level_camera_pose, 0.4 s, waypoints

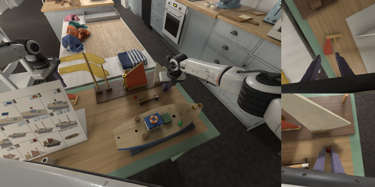R 158 554 490, -3 97 26, 99 0 11, 16. L -453 501 441, 1 100 0, 5 0 -100, 50. Base. Head 9 51. Camera 572, 0 77 63, 100 0 0
R540638373497597526599500511016 L387625360501600500505500400050 B500500500 E500500

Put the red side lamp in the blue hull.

R540635372497597526599500511012
